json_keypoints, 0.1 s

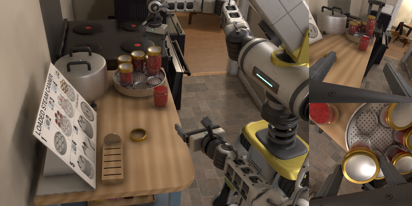R 217 -613 204, -1 -2 -100, 71 -71 0, 69. L 281 -107 176, 0 -98 -18, -100 0 0, 94. Base. Camera 721 654 891, -30 -75 -59, -93 37 1
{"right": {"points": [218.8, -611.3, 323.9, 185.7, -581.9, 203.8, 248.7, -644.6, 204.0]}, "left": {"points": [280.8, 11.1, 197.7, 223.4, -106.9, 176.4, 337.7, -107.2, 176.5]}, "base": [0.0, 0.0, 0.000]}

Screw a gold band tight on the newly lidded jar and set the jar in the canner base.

{"right": {"points": [218.6, -610.8, 292.1, 189.1, -585.3, 172.1, 244.7, -640.6, 172.3]}, "left": {"points": [280.3, 11.4, 197.5, 222.9, -106.5, 176.2, 337.2, -106.8, 176.4]}, "base": [0.0, 0.1, 0.000]}
